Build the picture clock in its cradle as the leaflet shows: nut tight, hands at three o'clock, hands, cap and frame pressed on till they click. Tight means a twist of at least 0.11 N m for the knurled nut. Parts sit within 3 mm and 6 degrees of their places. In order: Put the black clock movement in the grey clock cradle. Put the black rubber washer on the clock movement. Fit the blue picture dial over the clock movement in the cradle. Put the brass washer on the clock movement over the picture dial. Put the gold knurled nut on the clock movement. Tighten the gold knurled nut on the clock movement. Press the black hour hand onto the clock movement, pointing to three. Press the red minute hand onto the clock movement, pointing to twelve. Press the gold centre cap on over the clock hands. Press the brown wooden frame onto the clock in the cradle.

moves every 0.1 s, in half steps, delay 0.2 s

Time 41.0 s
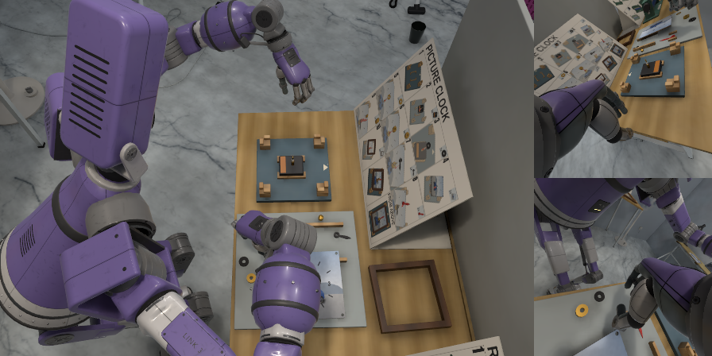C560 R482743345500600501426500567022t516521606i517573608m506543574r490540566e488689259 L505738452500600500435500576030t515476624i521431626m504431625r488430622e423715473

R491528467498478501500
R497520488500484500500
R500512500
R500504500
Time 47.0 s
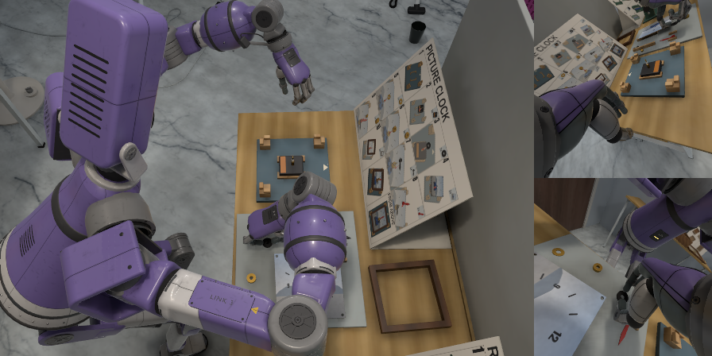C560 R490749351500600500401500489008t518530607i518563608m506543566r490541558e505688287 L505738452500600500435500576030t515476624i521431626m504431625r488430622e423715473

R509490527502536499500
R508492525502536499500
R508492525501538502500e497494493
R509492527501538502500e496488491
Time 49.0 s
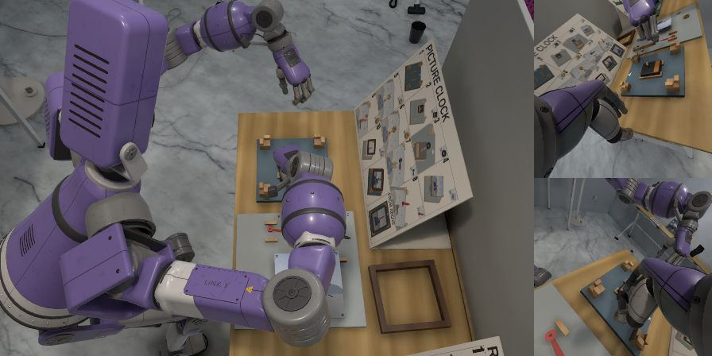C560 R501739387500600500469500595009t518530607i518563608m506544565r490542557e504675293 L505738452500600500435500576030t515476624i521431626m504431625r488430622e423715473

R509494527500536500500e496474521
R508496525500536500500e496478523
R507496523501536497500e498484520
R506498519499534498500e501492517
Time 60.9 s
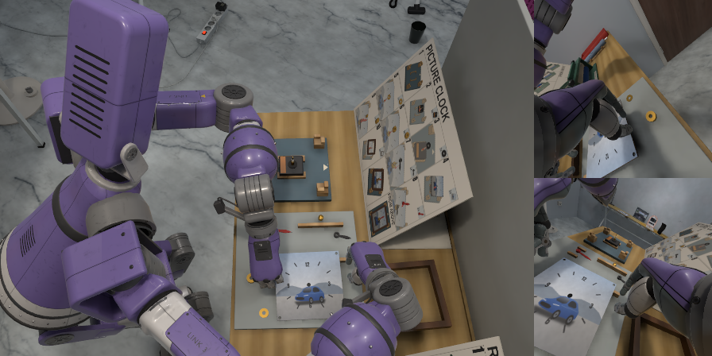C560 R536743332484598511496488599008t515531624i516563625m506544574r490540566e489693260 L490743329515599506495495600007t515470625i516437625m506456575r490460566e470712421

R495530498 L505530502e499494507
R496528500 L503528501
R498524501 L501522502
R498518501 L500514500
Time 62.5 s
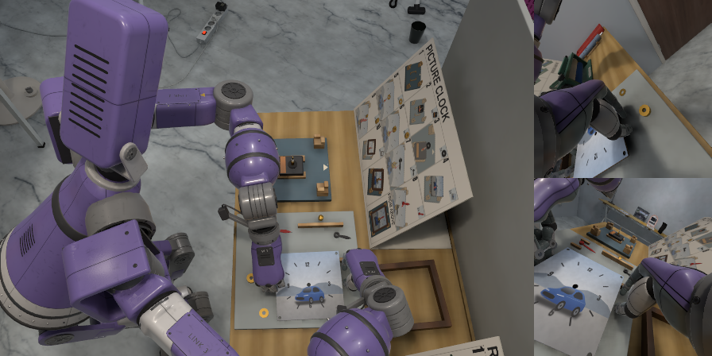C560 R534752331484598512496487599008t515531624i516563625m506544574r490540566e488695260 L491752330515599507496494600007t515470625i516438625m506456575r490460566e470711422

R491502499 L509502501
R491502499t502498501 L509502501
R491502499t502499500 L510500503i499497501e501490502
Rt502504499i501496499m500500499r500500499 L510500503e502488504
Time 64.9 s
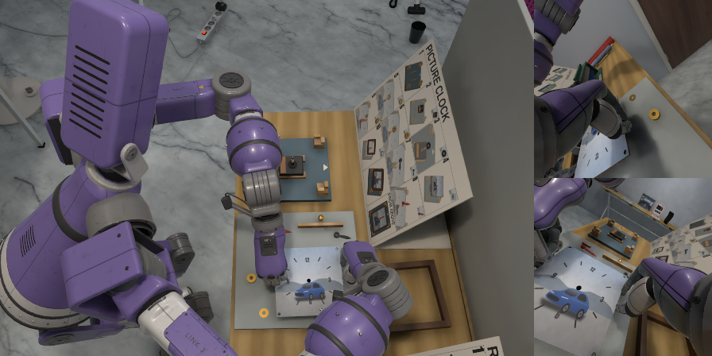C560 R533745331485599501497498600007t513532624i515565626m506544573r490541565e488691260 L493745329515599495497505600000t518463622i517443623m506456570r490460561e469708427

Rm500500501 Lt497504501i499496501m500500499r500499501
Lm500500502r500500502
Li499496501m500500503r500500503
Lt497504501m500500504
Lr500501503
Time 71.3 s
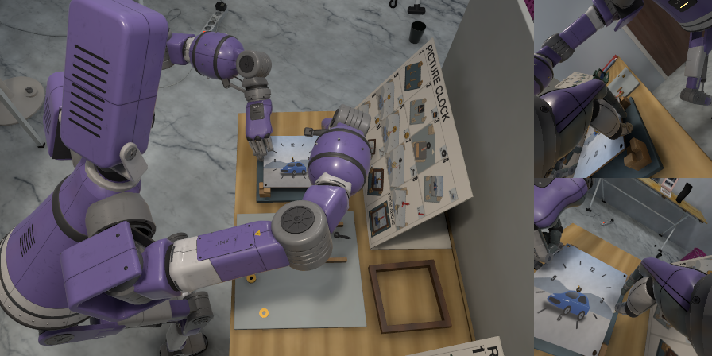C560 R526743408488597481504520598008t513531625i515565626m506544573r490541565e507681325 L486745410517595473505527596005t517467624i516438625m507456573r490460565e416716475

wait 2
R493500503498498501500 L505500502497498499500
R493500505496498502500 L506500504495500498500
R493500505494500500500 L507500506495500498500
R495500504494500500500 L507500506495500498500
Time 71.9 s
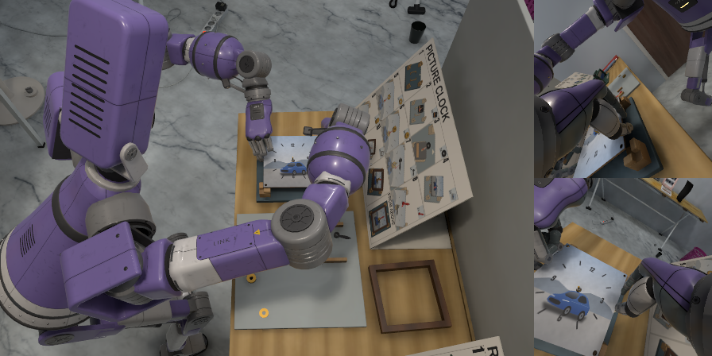C560 R526743408488597480504521598008t513531625i515565626m506544573r490541565e507680326 L486745410517594472505528596005t517467624i516438625m507456573r490460565e416716475

hold
hold
R492500501
L504498500
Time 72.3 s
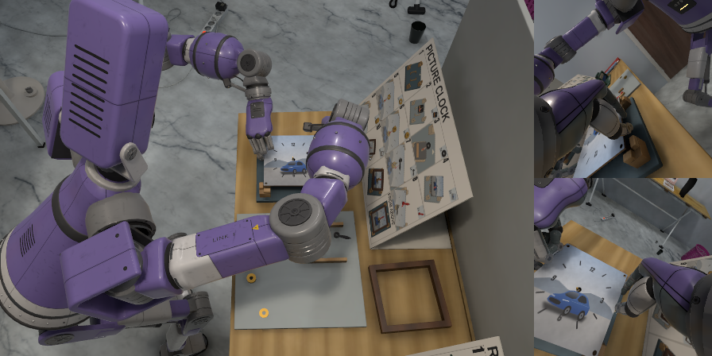C560 R526743409489597477505524597008t513531625i515565626m506544573r490541565e507680328 L486745410518593469506530595005t517467624i516438625m507456573r490460565e415717475

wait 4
R490502502498498501500 L504500498499498498500
R490504502498496501500 L501504497499496498500
R490508502 L502508499
R492514501 L504512500499498498500
R492518501 L504516500
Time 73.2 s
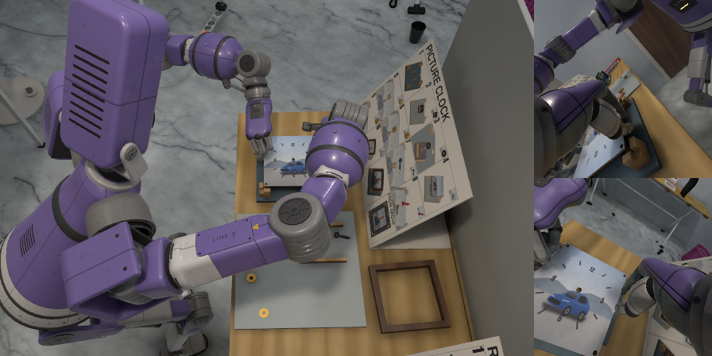C560 R526743409489597476504524597008t513531625i515565626m506544573r490541565e507680328 L486745410519593469505531595005t518468624i516438625m507456573r490460565e415717475

R491518499 L504516500
R492512501 L505510502
R494506500
hold
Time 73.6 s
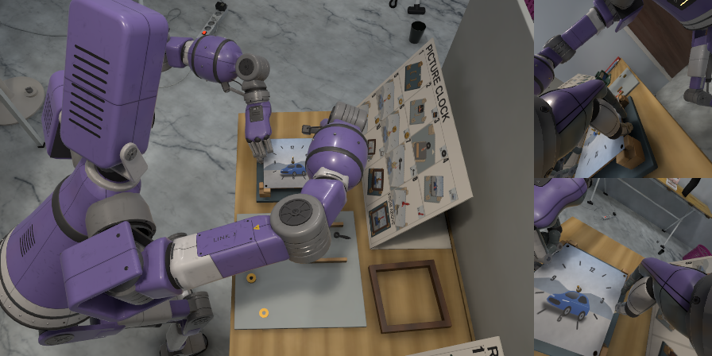C560 R525746409489596476504525597008t513532625i515566626m506544573r490541565e507681328 L486748410519593469504531595004t518467624i516438625m507456573r490460565e414719475

hold
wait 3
R501506502 L496506502
R509506501 L490508502
R511490500 L487502501e487492505
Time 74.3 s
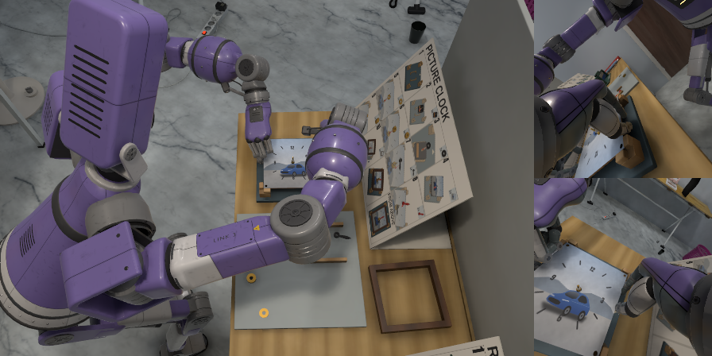C560 R525747409489597476504524597008t513531625i515565626m506544573r490541565e507682329 L486748410519593469504530595003t517465624i516438625m507456573r490460565e414719475

R509470501 L487492501t501505501i500499500m500500502r500500501
R505450502t500499500m500500501r500500501e493470503 L492470501t501506501
R503442501 L496452502
R500460500 L498444501t500501500
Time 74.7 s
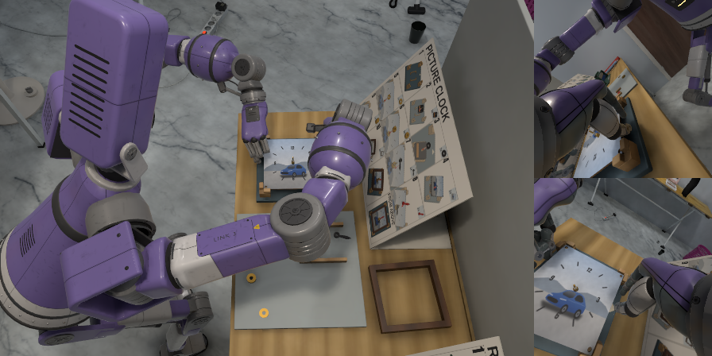C560 R527743409489596476503525597007t515531625i515563625m506544574r490541565e507682329 L483747410520593469504531595006t515468624i516437625m507456574r490460565e412717476

L499452498
R500500500 L502470499t500499500
R500500500
L500498500
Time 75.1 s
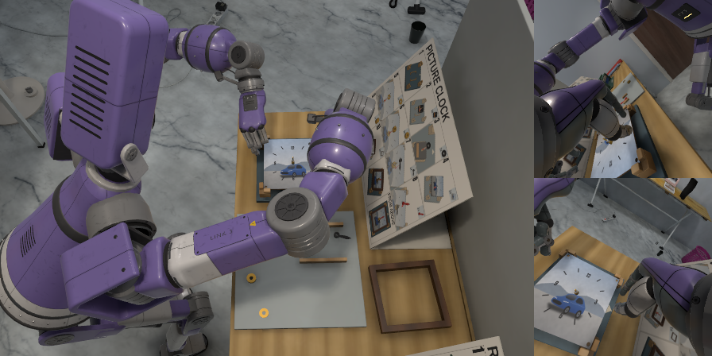C560 R527736409489596476503525597008t515530625i515563625m506543574r490541566e506677330 L483736410520593469504531595009t515470624i516437625m507456575r490460566e413714477

hold
R499498498t501498500i500502500 L501498502t500503500i499497500
R494484492500494500500t501495500i500505500 L509486507500494500500t500505500i499495500
R488472486500486500500t500495500 L518474512500484500500e497480503
R483476481504478498500 L518478512503476503500i500497500
R480488478505472496500 L515490511504468505500
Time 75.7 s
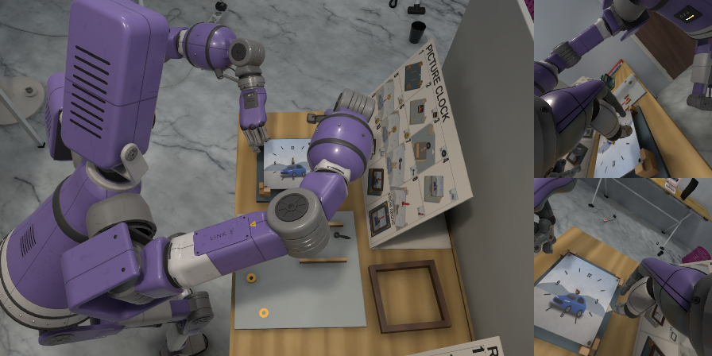C560 R527735408489596476502525597011t515529625i515565625m506544574r490541566e506676329 L484735410520593469503531595011t515472624i515435625m507456575r490460566e413713477

R483498479505468496500 L512500508505466507500
R485498485507466495500 L512498508505464507500
R487500484507464497500 L515498509506462508500
R487498484507466497500 L513500510506464508500
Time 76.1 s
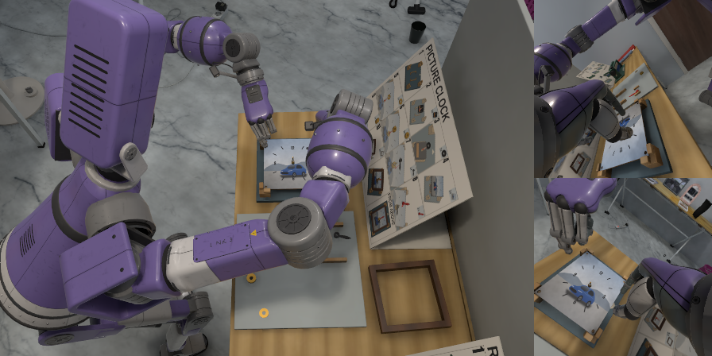C560 R523731404497597477483522596016t515525625i515568625m506544574r490541566e506676323 L487732413523595476481528594015t515474624i515432625m507456575r490460566e411709478

R486500482507466497500 L515500509505464507500
R483502481508464499500e502508480 L517500510503464507500
R483502481508464499500 L518502512504464509500
R485502480508466499500 L518500512502464510500e503482503
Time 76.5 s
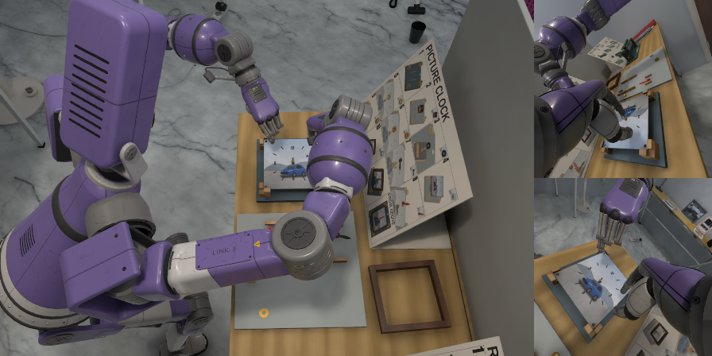C560 R521731401505598483460517590016t515525625i515568625m506544574r490541566e508678319 L490732415522597486455522586015t515474624i515432625m507456575r490460566e409707479

R485502478509466501500 L518502512501464508500e508488499
R484502476509466501500 L519504514501464508500e510494498
R484502476509464501500 L518504512499464509500
R484504476509464501500 L518504512499464509500
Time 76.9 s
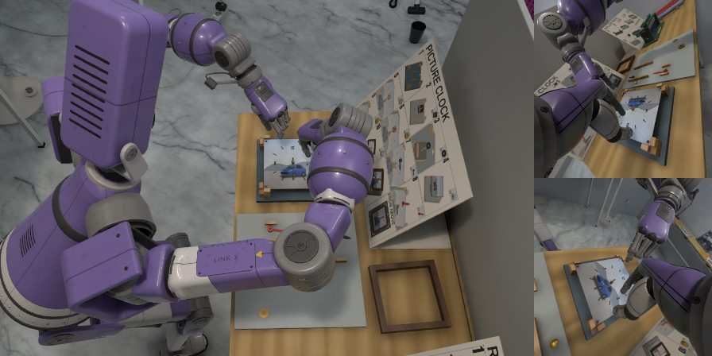C560 R517732397509599492437512577016t515525625i515568625m506544574r490541566e508681315 L494732418518598494432517571015t515474624i515432625m507456575r490460566e410704479

R485504478507466501500 L518504512499464509500
R485504478507464501500 L518504512499462509500
R485506480508464503500 L517504510499462509500
R488504481508466503500e502508499 L515504509497464510500
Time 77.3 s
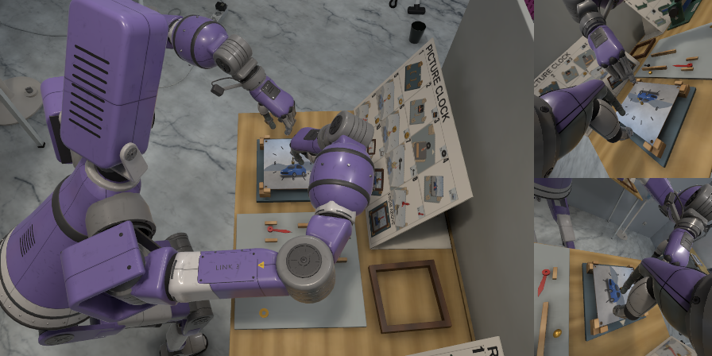C560 R514732392510600501419507559016t515525625i515568625m506544574r490541566e509685311 L498733421512599497414512550015t515474624i515432625m507456575r490460566e413703479

R489504483508466503500 L515504509497464508500
R489502483509466505500 L513504512497464508500
R491506484507464506500 L519512514496466506500
R491506484506464504500 L523520519498470505500
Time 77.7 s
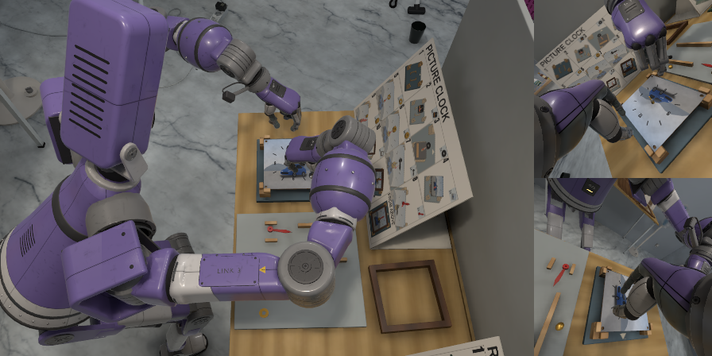C560 R511733388507599510407503535016t515525625i515568625m506544574r490541566e509687310 L501734423506600498403506524015t515474624i515432625m507456575r490460566e418703477

R483514479504468505500 L517524515499476503500
R478520472503472503500e500510489 L507522506500484500500e506502498
R485526478501478502500e500506496 L502512499500492500500
R494524492500486500500e501510502 L500502500
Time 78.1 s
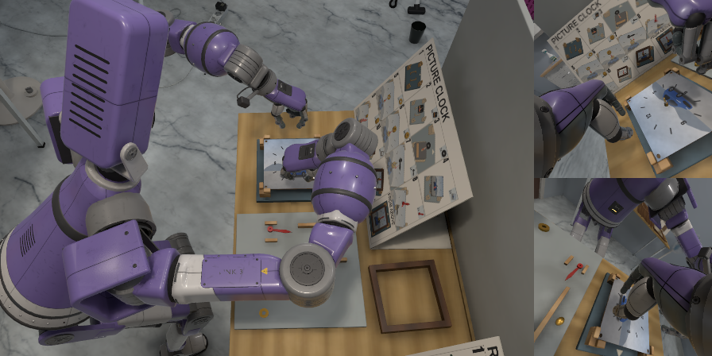C560 R508735384500599515401498510016t515525625i515568625m506544574r490541566e509691310 L505738427503600496400503502015t515474624i515432625m507456575r490460566e422705476

R497518499498492501500e500510506
hold
hold
R499502498500500500500
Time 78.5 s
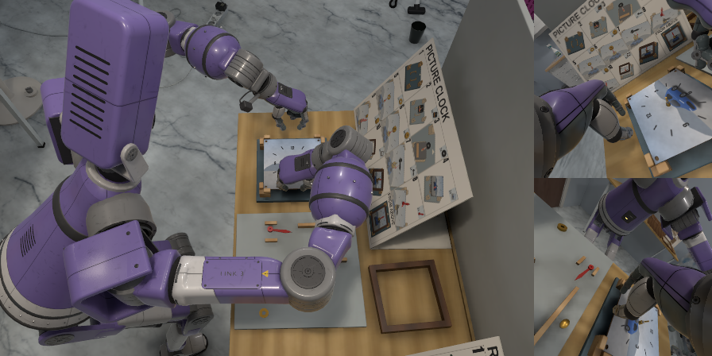C560 R506740381497599516400497499016t515525625i515568625m506544574r490541566e510693310 L505739427503600496400503498015t515474624i515432625m507456575r490460566e422705476

hold
hold
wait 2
R502514504 L503514497
R502526506 L504528494
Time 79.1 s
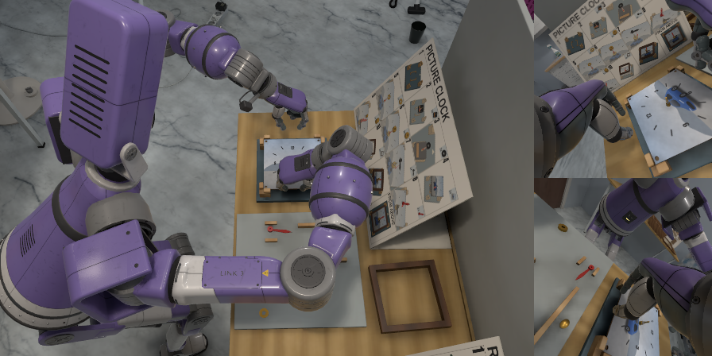C560 R506740381497599516400497498016t515525625i515568625m506544574r490541566e510693310 L505739427503600496400503498015t515474624i515432625m507456575r490460566e422705476

R502530504500502500500 L502534495
R503526501 L501530497
R500522500 L499522498
R500514500 L500516500
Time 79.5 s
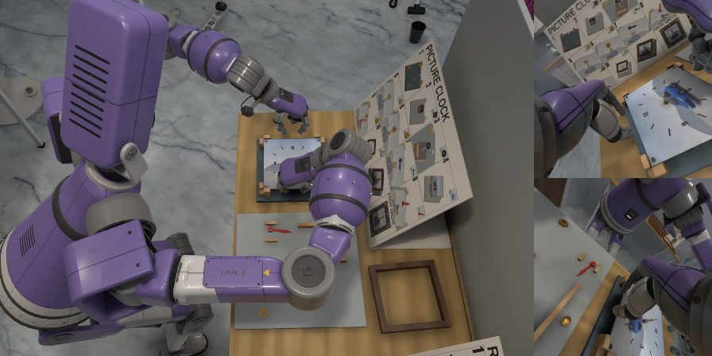C560 R506744382497599516400497499016t515525625i515568625m506544574r490541566e510695310 L506744426503600496400503498015t515474624i515432625m507456575r490460566e422707475

R500508500
L500502500
hold
hold
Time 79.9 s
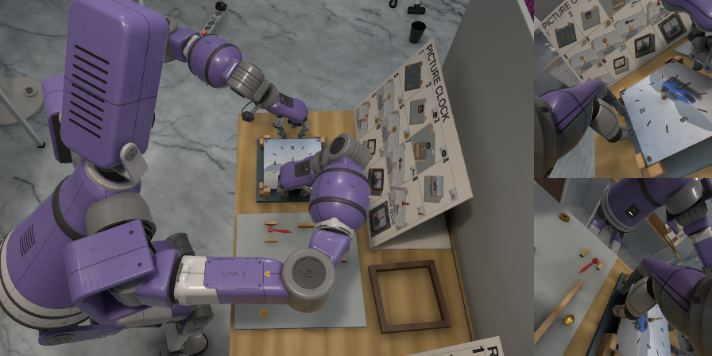C560 R506747382497599516400497499016t515525625i515568625m506544574r490541566e510697310 L506748426503600496400503499015t515474624i515432625m507456575r490460566e422709475

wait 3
R500502504 L499502498502502499500
R499504507 L500504494
R499504507500498500500 L499502492
R500502506 L499500492
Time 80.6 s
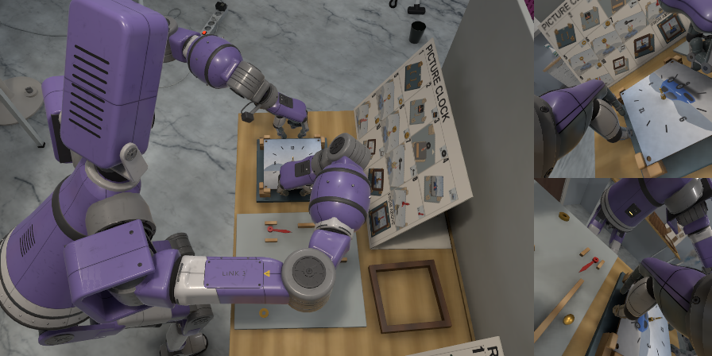C560 R506748383497599516400497499016t515525625i515568625m506544574r490541566e510697311 L506748426503600497400503499015t515474624i515432625m507456575r490460566e422709475

R499500507 L500500494
R499500509 L501500493
R499500509 L501500491
R501500508t497500499i499501500 L500500489
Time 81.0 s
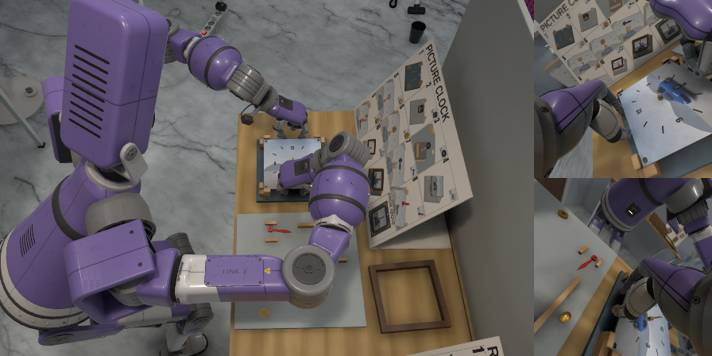C560 R506748384497599515400497498016t517525625i516568625m506544574r490541566e510698312 L505748424503600497400503499015t514475624i515432625m507456575r490460566e422709475

Lt503500500
Rt496500499
Rt495499500i498501500 Lt504500500
Rt494499500 Lt505500500
Rt496499500i499500500
Rt497504499i500495499m500500498r500500499
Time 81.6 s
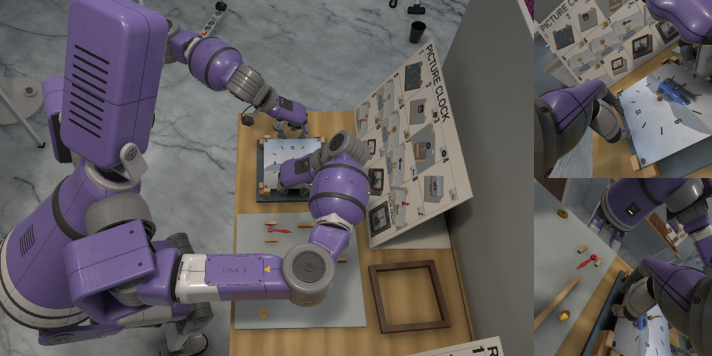C560 R506748384497599515400497498015t518526624i516568625m506544574r490541566e510698313 L506748424503600498400503499016t513475624i514431625m507456575r490460566e423709475

R499498507t498505499i500494499m500500497r500500497 Lt506500501i501501500
R499492507t498504499i500495499m500500497 L499494492
R500486506t497502500m500500497r500500497e500486500 L499488492t506500501
R500478506i499500500m500500497r500500497 L499478492t507500500
R500470506t497499500i499501500r500501498 L499472492
R498468505t497499500i499502500m500500499r500501500 L499470492i502501500
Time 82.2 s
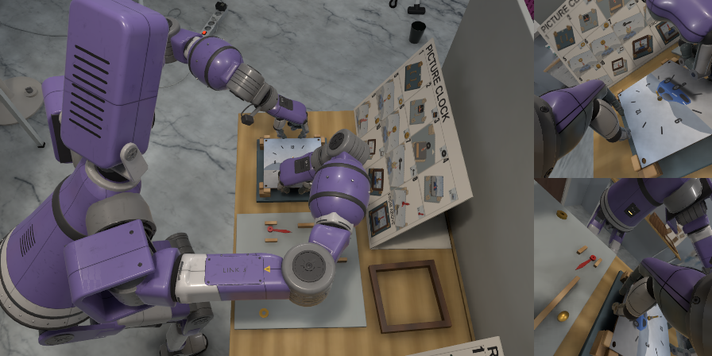C560 R506747384497599515400497498010t518529623i516564625m506544571r490541563e510697313 L506747424503600498400503499016t513475625i515432625m507456575r490460566e423709475

R498474505m500500501r500500502 L499476492t507500500e504482500
R500484506t497498500m500500502 L501484491
Ri499502501r500499502 Lt507500500
R500498506t496498501m500500502
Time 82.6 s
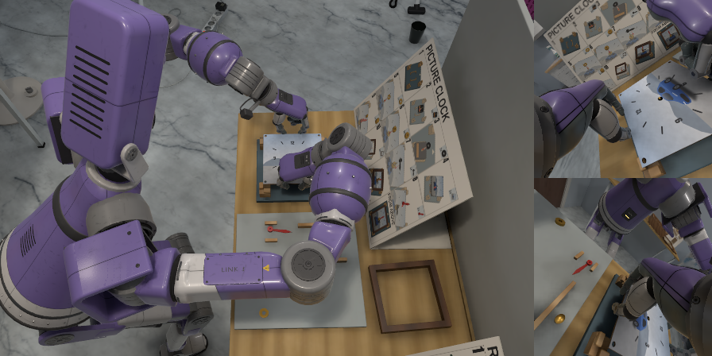C560 R506742384497599515400497498011t519529624i516565625m506544569r490541561e510694313 L505741424503600498400503499016t514475624i515432626m507456575r490460566e424706475

Rr500500501
Rr500500501 Lt507500500
Rm500500501 Li500501499
Rr500500501
hold
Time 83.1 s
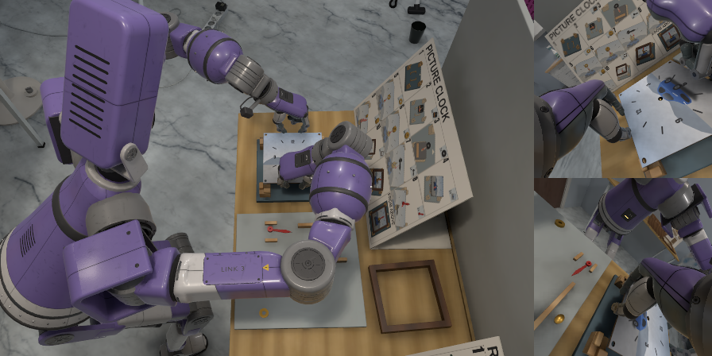C560 R506741384497599515400497498011t519528624i517566625m506544572r490541564e510693313 L506741424503600498400503499016t514475624i515432626m507456575r490460566e424705475

Lt508500500
Rt496498500 Lt503497500i501501500m499500499
Rm500500501 Lt502492499i501506499m500500497r500500498
R499496507502502499500 L499496492497502499500t502491498i501507499r500500497
R494478507502508499500 L503478492499508498500m500500497
R489462505502516499500 L510464492500516500500t502497499i501505499m500500497r500500497
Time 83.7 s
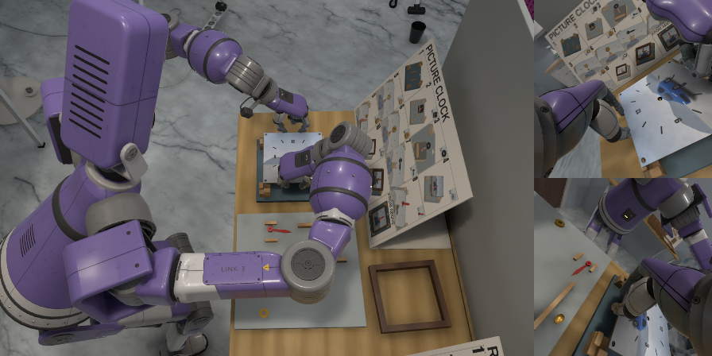C560 R506741384497599515400497498011t519528624i517566625m506543573r490541565e510693313 L506741424503600497400503499013t513472624i515433625m506456573r490460565e424705475

R483470505502524499500 L513472490500526500500t502501501i501503500m500500497r500500497
R480486508502530499500 L518486491500532500500t502502501i500501500m500500497
R480496510502532499500e497488471 L520494490498532501500t502503501r500499499
R480496510503534501500 L521496487497534499500i501500500m500501500r500499501
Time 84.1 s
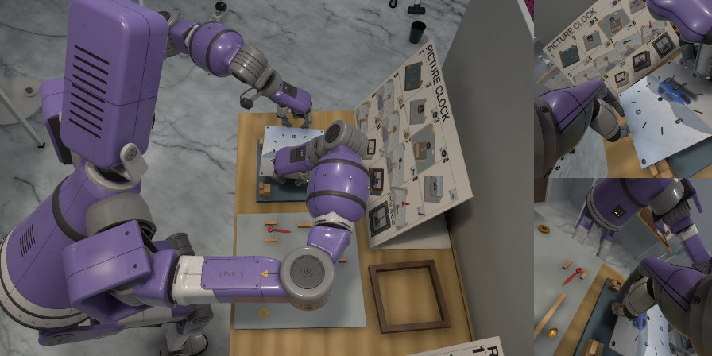C560 R503736385500599516401498511011t519528624i517566626m506543573r490541565e509691309 L508735424503600498401503512009t513469623i515434625m507456569r490460561e425703475

R482494509503534501500 L520498485497534499500t502503501m500500502
R483496511500532500500 L517500484498534501500m500500503r500500502
R484496513502534499500 L517498484500534500500i501500500r500501502
R485498515502534499500 L517498482500534500500t503502500m500500502r500501502
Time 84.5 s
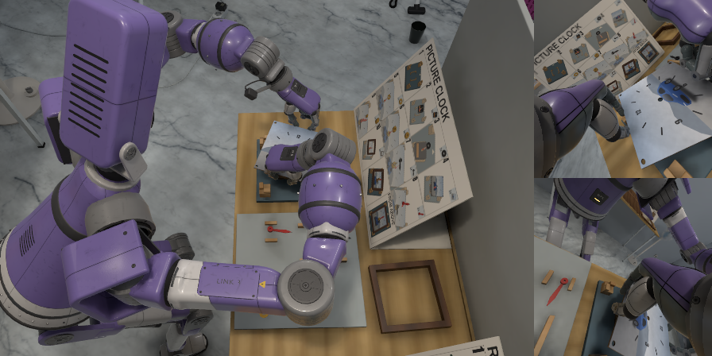C560 R499735386503599515406498534012t519528624i517566626m506543573r490541565e509690303 L513735423502600496406504534011t512471624i515433625m507456569r490459561e427703474

R485498515502534499500 L516498481498534501500r500500502
R485496517503532501500e496484484 L514500481498534501500m500500502
R487496516503532501500 L512500482500534500500
R488496518502534499500 L513500479500534500500
